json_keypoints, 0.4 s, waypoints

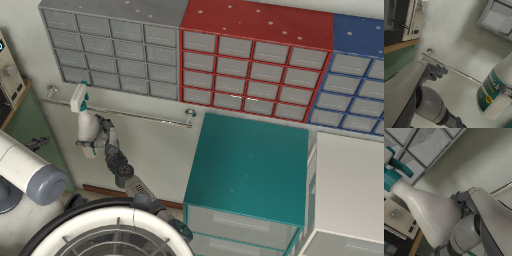R 459 34 992, 21 97 -11, 98 -21 2, 96, tips 14 -7 124, 20 106 124, 3 104 126, -14 104 122, -27 98 106. L 374 141 941, 61 -65 -45, -77 -62 -16, 96, tips 15 12 123, 21 -106 124, 4 -106 125, -13 -107 122, -28 -104 102. Camera -272 -450 2070, 60 11 -79, 21 -98 2
{"right": {"points": [433.5, -82.8, 1004.4, 401.8, 45.9, 990.4, 515.2, 21.9, 993.2], "thumb": [14.2, -7.1, 123.5], "index": [20.3, 105.7, 124.0], "middle": [2.7, 103.9, 125.9], "ring": [-13.8, 104.5, 121.8], "little": [-27.2, 98.0, 105.6]}, "left": {"points": [300.4, 218.8, 994.8, 329.4, 105.0, 931.8, 418.8, 176.5, 950.6], "thumb": [15.1, 12.0, 123.1], "index": [21.1, -105.6, 124.2], "middle": [4.0, -106.2, 125.3], "ring": [-12.6, -106.9, 121.5], "little": [-28.1, -104.4, 102.2]}}

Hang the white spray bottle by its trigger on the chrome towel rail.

{"right": {"points": [434.0, -82.5, 968.0, 409.2, 44.8, 954.1, 509.1, 23.6, 956.7], "thumb": [14.5, 20.0, 124.5], "index": [20.9, 80.3, 128.8], "middle": [4.3, 85.3, 126.4], "ring": [-13.2, 93.5, 123.8], "little": [-27.4, 99.3, 104.9]}, "left": {"points": [300.1, 218.8, 957.0, 329.2, 105.0, 894.0, 418.5, 176.6, 912.8]}}
